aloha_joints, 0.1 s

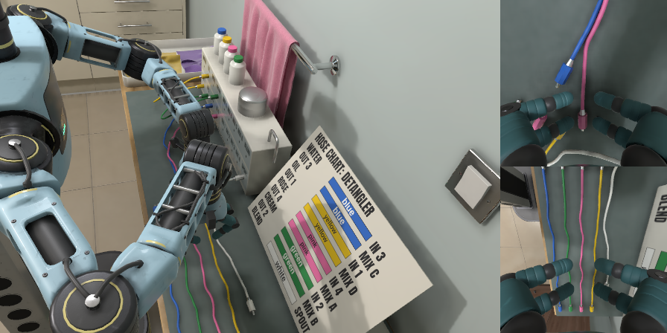R joints 76 76 -79 131 86 -90 55, 362 -262 907, 0 0 -100, 100 0 0, 24, tips 19 -20 109, 19 20 109, -19 20 109, -19 -20 109. L joints 66 12 -86 92 66 -91 -71, 404 -24 800, 0 2 -100, 87 50 1, 23, tips 19 19 109, 19 -20 109, -19 -20 109, -19 19 109. Torso joints 658. Base. Camera 224 -723 1590, 31 65 -69, 93 -34 10
[1.147, 0.212, -1.505, 1.606, 1.154, -1.580, -1.237, 0.20, 0.019, 0.019, 0.109, 0.019, -0.020, 0.109, -0.019, -0.020, 0.109, -0.019, 0.019, 0.109, 1.334, 1.321, -1.387, 2.293, 1.493, -1.574, 0.968, 0.22, 0.019, -0.020, 0.109, 0.019, 0.020, 0.109, -0.019, 0.020, 0.109, -0.019, -0.020, 0.109, 0.658, 0.000, 0.000, 0.000]

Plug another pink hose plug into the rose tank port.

[1.138, 0.211, -1.513, 1.598, 1.144, -1.567, -1.240, 0.21, 0.019, 0.019, 0.109, 0.019, -0.020, 0.109, -0.019, -0.020, 0.109, -0.019, 0.019, 0.109, 1.334, 1.321, -1.387, 2.293, 1.493, -1.574, 0.968, 0.22, 0.019, -0.020, 0.109, 0.019, 0.021, 0.109, -0.019, 0.021, 0.109, -0.019, -0.021, 0.109, 0.658, 0.000, 0.000, 0.000]
